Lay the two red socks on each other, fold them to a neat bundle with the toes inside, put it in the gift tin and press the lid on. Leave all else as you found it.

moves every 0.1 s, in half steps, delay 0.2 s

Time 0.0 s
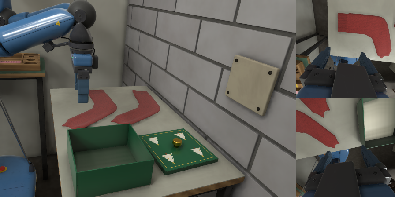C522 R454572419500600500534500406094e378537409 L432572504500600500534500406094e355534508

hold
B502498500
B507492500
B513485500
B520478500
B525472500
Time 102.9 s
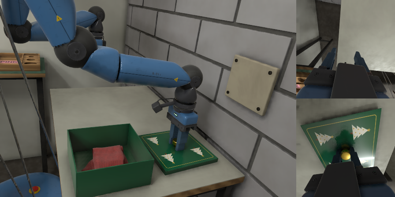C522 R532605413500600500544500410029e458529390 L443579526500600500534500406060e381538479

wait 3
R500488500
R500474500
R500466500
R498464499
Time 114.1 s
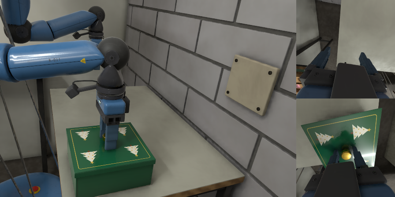C522 R480588383500600500539500408060e401536377 L443579526500600500534500406094e381538479

R499464502
R500456506500500500510
R502456516
R502460529
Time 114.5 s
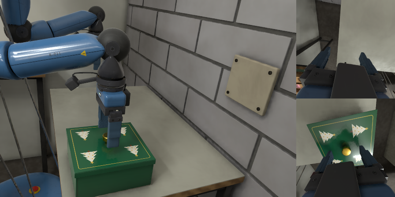C522 R480580383500600500539500408094e402536377 L443578526500600500534500406094e381538479

R500468549
R498476566
R499484575
R499488581
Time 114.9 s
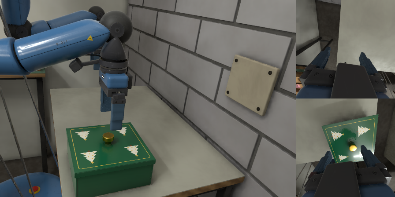C522 R480573394500600500539500408094e406537375 L443578526500600500534500406094e381538479

R495494581
R493498581
R493500579
R494500573
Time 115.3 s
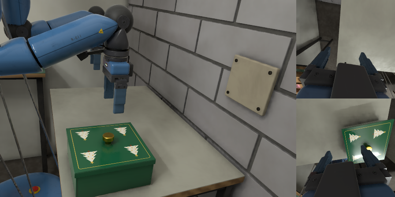C522 R479571411500600499539499408094e413538375 L443579526500600500534500406094e381538479

R496502556
R498502538
R501500520
R500500506
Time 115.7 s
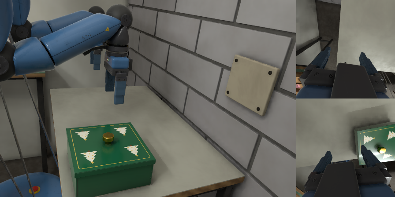C522 R478572424500600499538499408094e418538377 L443579526500600500534500406094e381538479

hold
hold
hold
hold
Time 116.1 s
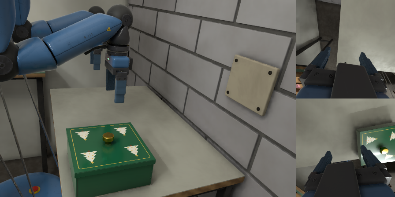C522 R478572425500600500539500408094e419538378 L443579526500600500534500406094e381538479

hold
hold
hold
hold
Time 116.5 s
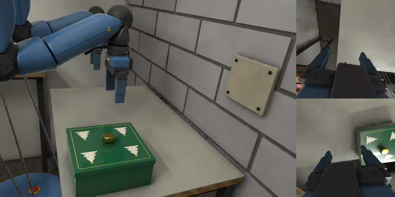C522 R478572425500600500539500408094e419538378 L443579526500600500534500406094e381538479

done
